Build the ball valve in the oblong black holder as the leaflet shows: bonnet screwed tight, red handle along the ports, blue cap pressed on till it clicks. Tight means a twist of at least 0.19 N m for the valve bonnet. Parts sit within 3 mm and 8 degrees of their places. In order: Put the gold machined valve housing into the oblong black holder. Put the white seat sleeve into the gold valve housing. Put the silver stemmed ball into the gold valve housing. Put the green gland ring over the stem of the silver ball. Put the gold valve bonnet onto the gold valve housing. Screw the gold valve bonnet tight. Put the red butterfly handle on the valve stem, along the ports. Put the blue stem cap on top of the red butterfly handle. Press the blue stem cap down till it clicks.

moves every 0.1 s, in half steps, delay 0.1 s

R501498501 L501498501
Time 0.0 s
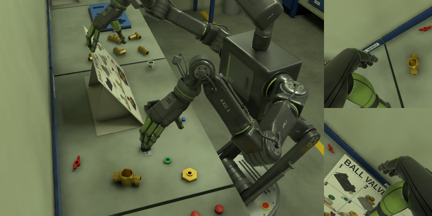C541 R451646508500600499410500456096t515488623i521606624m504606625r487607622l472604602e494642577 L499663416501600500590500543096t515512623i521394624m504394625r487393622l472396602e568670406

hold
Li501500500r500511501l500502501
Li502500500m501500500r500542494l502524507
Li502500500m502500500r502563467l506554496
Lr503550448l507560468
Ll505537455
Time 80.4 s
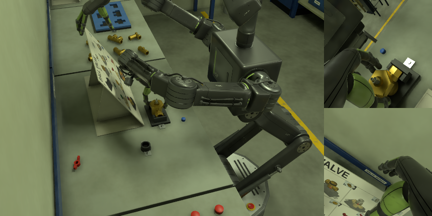C541 R436646537500600499404500472096t515488623i521606624m504606625r487607622l472604602e490642597 L492713506500600500400500492064t514493624i524414626m506413625r491460561l478460555e515659452

L504498498499386501500t501501500m500499500r500500504l500500503
L503498500500384500500t500499500m500502500
L501496501503384500500l500500502
L504496501501384501500t500499500m500501500r499500502l501501502e562476418
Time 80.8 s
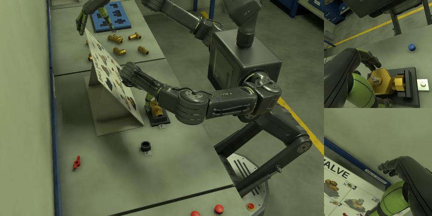C541 R436646537500600499404500472096t515488623i521606624m504606625r487607622l472604602e490642598 L491713505500600499442499418066t515494624i524413626m506413625r491460565l478460558e524659433

L504496501501386501500
L503496503501390501500e565438456
L503498503501396501500e560412488
L503496503501404501500
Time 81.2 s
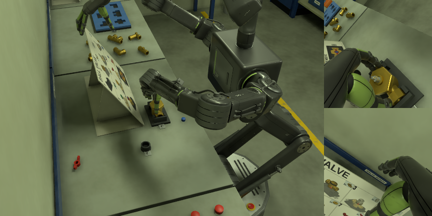C541 R436646537500600499404500472096t515488623i521606624m504606625r487607622l472604602e490642598 L492713505500600499521499402066t515494624i524413626m506413625r490460566l479461560e538645424

L503496503501414501500e551368566
L504498504501420501500
L503498500500430500500
L501496499500446500500
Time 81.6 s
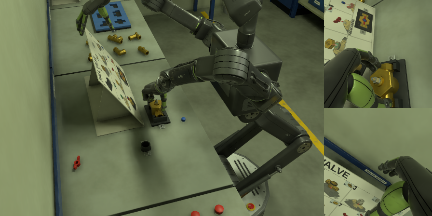C541 R436646537500600499404500471096t515488623i521606624m504606625r487607622l472604602e490642598 L492713505501600500573500431066t515494624i524413626m506413625r490460566l479461560e549616447

L501496499500468500500e524452595
hold
hold
hold
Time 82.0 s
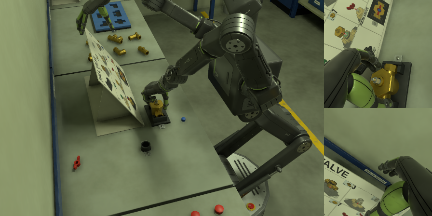C541 R436646537500600499404500471096t515488623i521606624m504606625r487607622l472604602e490642597 L492713505501600500582499442066t515494624i524413626m506413625r490460566l479461560e552610459

hold
L501498501499500501500
hold
L503498500
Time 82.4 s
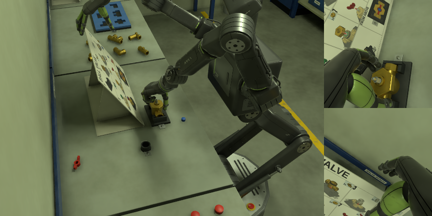C541 R436646537500600499404500472096t515488623i521606624m504606625r487607622l472604602e490642598 L492713505500600500582500442066t515494624i524413626m506413625r490460566l479461560e552610460

L503498500500508500500t500491500i500508500m500508500
L504500501500530500500t500487500i500511500m500512500e470556388
L504500501500550500500t500488500i500511500m500512500e454606335
L500498497500558500500t500499500i500501500m500501500
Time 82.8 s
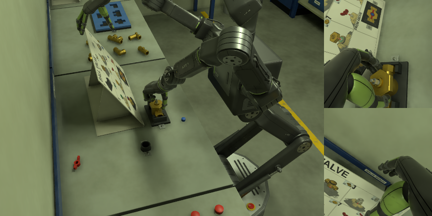C541 R436646537500600499404500472096t515488623i521606624m504606625r487607622l472604602e490642598 L493713506500600499568499426048t515485624i524422626m506423626r490460566l479461560e546621440

L500498497500564500500t500493499i499502499m500501499r500499498l500500499e458632393
L501498499500572500500t500485498i499507499m500505498r500500497l500500497
L504498501500580500500t500481497i499511499m500508498l501500497
L503498500500590500500m500508498r500500497e452594493
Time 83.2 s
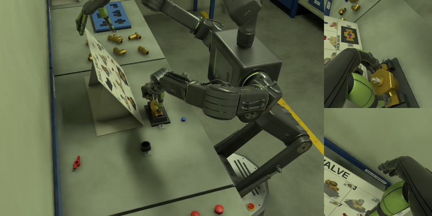C541 R436646537500600499404500472096t515488623i521606624m504606625r487607622l472604602e490642598 L492713505500600499521499402047t516483624i524420625m506423625r490460564l479461557e537648423

L501498501501604499500t500481496i499514498m500511497r500500497l501499497e440570529
L501498501501612499500
L501498501501614501500r500500497l500500498e433540572
L503498500500594500500i499513498m499510498r500499497l500500498
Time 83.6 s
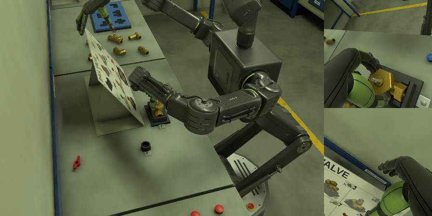C541 R436646537500600499404500472096t515488623i521606624m504606625r487607622l472604602e490642598 L492713506500600500443500418046t515483624i524421625m507423625r490460560l479460554e524661432

L503498500500560500500
L503498500499538501500
L503496500499532501500t500480496r500499498l500499498
L501496501499532501500e484496532
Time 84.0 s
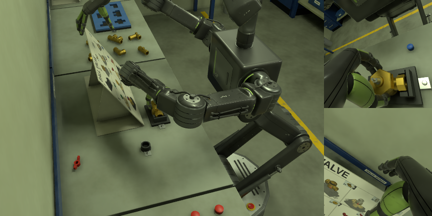C541 R436646537500600499404500471096t515488623i521606624m504606625r487607622l472604602e490642598 L492713506500600501417500444046t515484624i524421625m506424625r490459558l479460552e519664440

L501498501500532500500
L503498500500532500500r500499499l500499499
L503498500499532501500
L503498500499532501500e489488533
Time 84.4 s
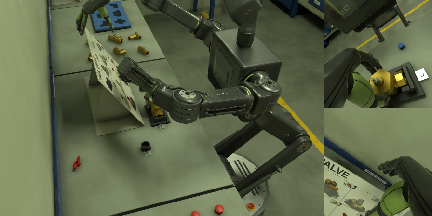C541 R436646537500600499404500472096t515488623i521606624m504606625r487607622l472604602e490642598 L492713506499600500406500466046t515484624i524421625m506424625r490458556l478459551e516664446

L503498500499532499500
L503496500500532500500
L503496500500532500500
L501498499500532500500e493494526
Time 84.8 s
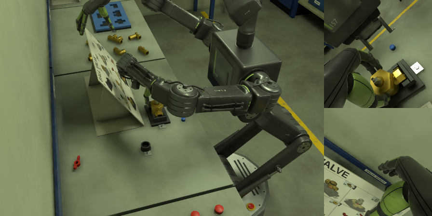C541 R436646537500600499404500472096t515488623i521606624m504606625r487607622l472604602e490642598 L492713507500600500401500490046t515484624i524421625m506424625r490458556l478458551e514663451

L503498500500532500500
L503496500499530501500
L503498500499532501500
L501498499500532500500e497492521
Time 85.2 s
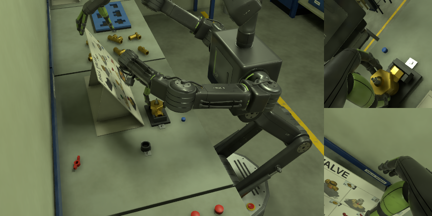C541 R436646537500600499404500472096t515488623i521606624m504606625r487607622l472604602e490642598 L492713507500600500401500514046t515484624i524421625m506424625r490458556l478458551e513662456

L501496499500532500500e500478524
L503496500500522500500
L503496500500510500500
hold
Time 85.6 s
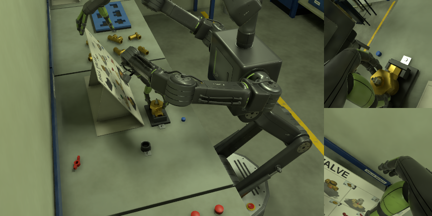C541 R436646537500600499404500472096t515488623i521606624m504606625r487607622l472604602e490642598 L492713507500600500404500530046t516484624i523421625m506424625r490458556l478458551e513659459

hold
Lt498481497i500511499m500508498r499499500
L501498499500498500500t499491499i500505500m500504499r500499500
L501498499500496500500t500501500i499500500m500499500r500501500
L501498499500488500500t500502500i500498500m500498500r500501500
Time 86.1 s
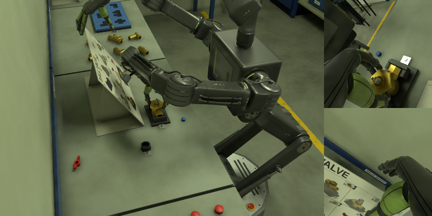C541 R436646537500600499404500472096t515488623i521606624m504606625r487607622l472604602e490642598 L492713507500600500404500528047t516484624i524421626m506423625r490457556l478458551e513659459

L503498497499474501500t500504500i500496500m500496500e504496487
L503498497499438501500t500509500i500491500m500490500r500501502l500501502
L504498498501402501500t500508500i500494500r500501504l500501503e520494437
L504498498503386500500t500505500m500495500l501502506
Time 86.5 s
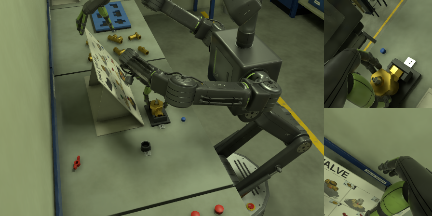C541 R436646537500600499404500472096t515488623i521606624m504606625r487607622l472604602e490642598 L492713507499600500400499494061t515491624i523414626m506415626r490459557l478459552e515659451

L503496497500390500500t500492500i500505500m501507500r500501508l501502507e533512414
L503496497501426499500t500487500i500511500m500512500
L501498499503466500500t500488500i500511500m500512500
L501498501501490501500t500496500m500506500
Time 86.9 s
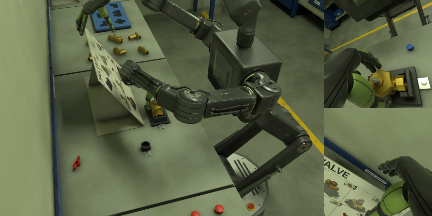C541 R436646537500600499404500471096t515488623i521606624m504606625r487607622l472604602e490642598 L492713506500600500425500434049t515485624i524419626m506421626r490460565l479461559e521660438

Li500501499m500501499
Lt500489498i499504499m500504498r500499498l500499498
Lt501481497i499508499m500508498r500500497l501500497
Lt501480496i499510499m500509498r500500497l501499497
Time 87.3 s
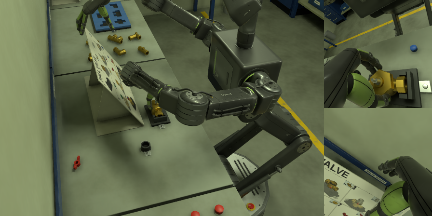C541 R436646537500600499404500472096t515488623i521606624m504606625r487607622l472604602e490642598 L492713506500600500426500432048t516484624i524420625m506423625r490460565l478461558e521660438

Lt501480496i499512499m500511498r500500497l501499497
Lr500500497
L501498499t500480496r500500497l500500498
Lr500500497l500500498
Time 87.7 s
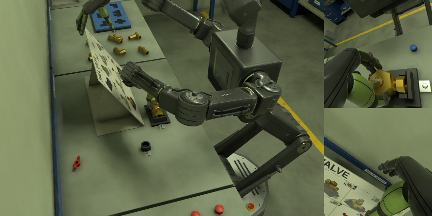C541 R436646537500600499404500472096t515488623i521606624m504606625r487607622l472604602e490642598 L492713506500600500426500432046t516483624i524420626m507423625r490460561l479460555e521660438

hold
Lr500499497l500499498
hold
L501498499500506500500
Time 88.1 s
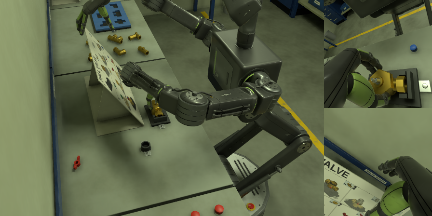C541 R436646537500600499404500472096t515488623i521606624m504606625r487607622l472604602e490642598 L492713506500600500426500432046t516483624i524420626m507423626r490459557l479459552e521660438

L501498499500520500500r499499499l500499499
L501498499500530500500
L501498499500532500500
L501498499499532501500t498480496m500511497r500498499e488496527
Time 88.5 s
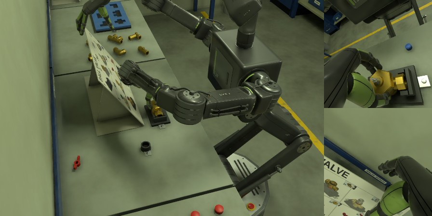C541 R436646537500600499404500472096t515488623i521606624m504606625r487607622l472604602e490642598 L492713506500600500415500447046t518483624i524421626m506423626r490458556l478458551e519662442

L503498500499532501500
L501498499500528500500
L501498499500520500500t495481496
L503498497500512500500
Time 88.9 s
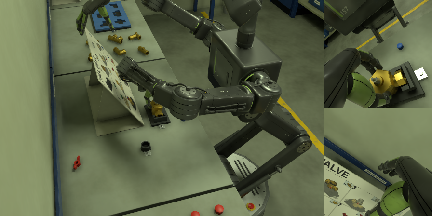C541 R436646537500600499404500472096t515488623i521606624m504606625r487607622l472604602e490642598 L492713506500600500406500465045t520482624i524421626m505423625r490457556l478458551e517662446

L504498498500512500500t493481496
L503498500499512501500
L503498500499512501500
L501498499500512500500t492481496
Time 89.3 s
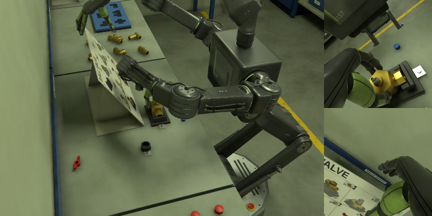C541 R436646537500600499404500471096t515488623i521606624m504606625r487607622l472604602e490642598 L492713506500600500404500472045t520482624i524422626m505423625r490457556l478458551e516662448

L503498500500500500500
Lt491481496m502511497
hold
hold
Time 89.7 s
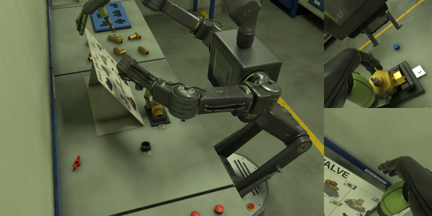C541 R436646537500600499404500472096t515488623i521606624m504606625r487607622l472604602e490642598 L492713506500600500404500471046t519483625i524422626m506423626r490457556l478458551e516662448

hold
Lt495484497i499508499m501509498
Lt496493499i500503500m500504499
Lt500501500i500499500m500499500
Lt500503500i500497500m500497500
Lt499504500i500495500m500495500
L501498499t497510500i499490500m500490500r500502504l501502502
Li499493500m501493500r500501503l501503503
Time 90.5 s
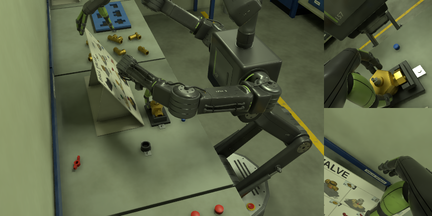C541 R436646537500600499404500472096t515488623i521606624m504606625r487607622l472604602e490642598 L492713506500600500404500472057t518489625i524416626m505417626r490457557l478459552e516662448

Lt498505500i499497500r500502507l500502505
L504496498t498501500
L504486498r500500504
L503472497500498500500t499497500i500502500m500504500r500500504l501500504
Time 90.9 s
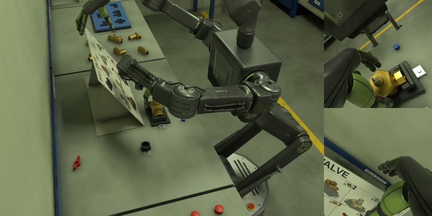C541 R436646537500600499404500472096t515488623i521606624m504606625r487607622l472604602e490642598 L492711506500600500404500472066t515494625i523412626m506413626r490459563l478461556e516661448

L498452490500492500500t500489500i500510500m500512500
L493436478500484500500t500489500m500512500e515468487
L480450448501460501500t500490500i500511500m500506500e525474458
L466480416500432500500t500497500i500506500m500504500e538494426
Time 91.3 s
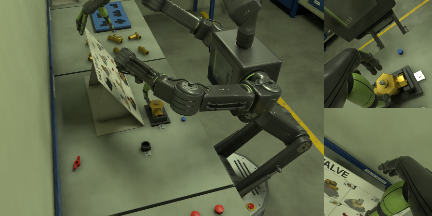C541 R436646538500600499404500471096t515488623i521606624m504606625r487607622l472604602e490642598 L489701501499600500410499457044t515483625i523423626m506425626r490459566l479461560e520656443

L456500400500420500500t500497500e546504418
L455506398500416500500t500499499i500503499m500503499r500500499e551508422
L455508401500416500500t500493499i500505499m500504499r500500498l500500498e551508430
L454508406499418501500t500499500i500500499m500500499r500501500l500500499e550506440
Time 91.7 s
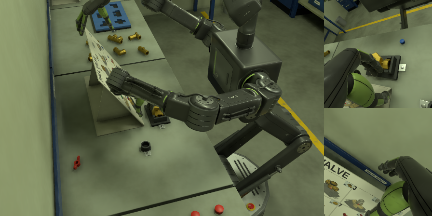C541 R436646537500600499404500471096t515488623i521606624m504606625r487607622l472604602e490642598 L479702478500600500453500412036t515479624i523429625m506428625r490459566l479461559e530657426

L446506412500418503500i500498500m500499500l500500501e541506453
L439506416500416503500r500500501l500500501e533506465
L431508425499416501500e522502479
L424506435499418501500e508496494
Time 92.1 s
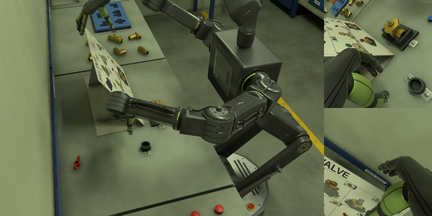C541 R436646537500600499404500472096t515488623i521606624m504606625r487607622l472604602e490642598 L465704459500600500515500401037t515479625i523427625m506427625r490460566l479461560e538658418

L414506445499418501500e495498506
L408508453499416501500e484494518
L401508460499416501500e470492532
L398506463499418501500e458490548
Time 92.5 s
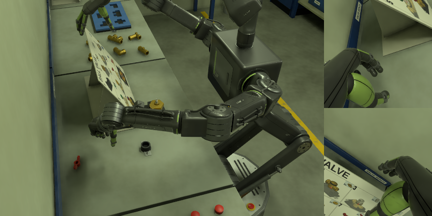C541 R436646537500600499404500472096t515488623i521606624m504606625r487607622l472604602e490642598 L445706447501600500572499430037t515480625i523427625m506427625r490460566l478461560e534657421

L400510467499420501500
L403514470497422503500
L423524478497436503500
L447532487496456502500
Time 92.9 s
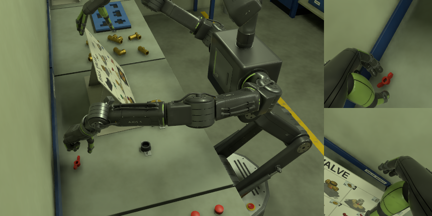C541 R436646537500600499404500472096t515488623i521606624m504606625r487607622l472604602e490642598 L425710440501600500598499479037t515480625i523427625m506427625r490460566l478461560e523659434

L472524495497478500500
L492510500499492501500
hold
L504498504
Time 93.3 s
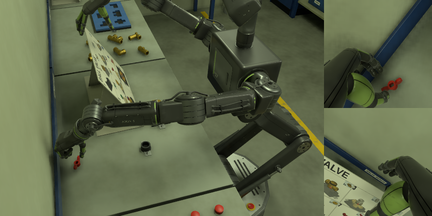C541 R436646537500600499404500472096t515488623i521606624m504606625r487607622l472604602e490642598 L421713439500600500600500490037t515480625i523427625m506427625r490460566l478461560e520661438

hold
hold
hold
hold
L504500501
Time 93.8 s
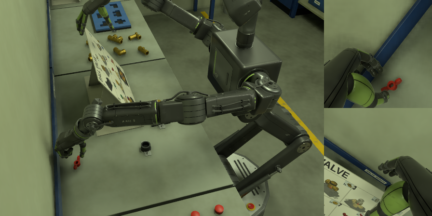C541 R436646537500600499404500472096t515488623i521606624m504606625r487607622l472604602e490642598 L421713439500600499599500490037t515480625i523427625m506427625r490460566l478461560e520661438

hold
hold
L503524503t500496500i500503500m500503500
L503548503t500495500i500504500m500504500
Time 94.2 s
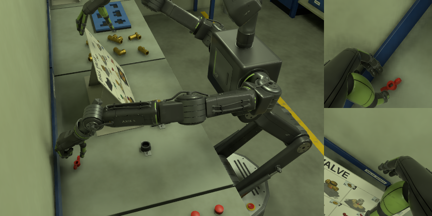C541 R436646537500600499404500472096t515488623i521606624m504606625r487607622l472604602e490642598 L421714439500600499599500490037t515479625i523427625m506427625r490460566l478461560e520662438

L504554501i500504500
L503542500500498500500t500496499i500501500m500501500r500500499
L503522500t500492498i500503499m500503499r500500497l500500498
Lt500498500i500501500m500501500r500500499l501500500
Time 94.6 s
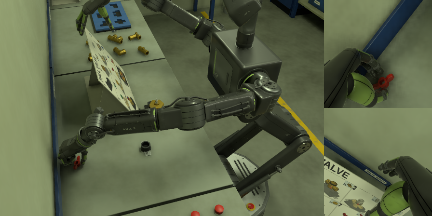C541 R436646537500600499404500472096t515488623i521606624m504606625r487607622l472604602e490642598 L421725440501600499600499491027t515473624i523431625m506431625r490460566l478461560e520667437

L504498501t500496500i500502500m500502500r500500499l501500499
Lt500493499i500504500m500503500r500500497l501500498
Lt501491498i500505499m500505499
Lt501493498i500505499m500505499r500500497l501500497
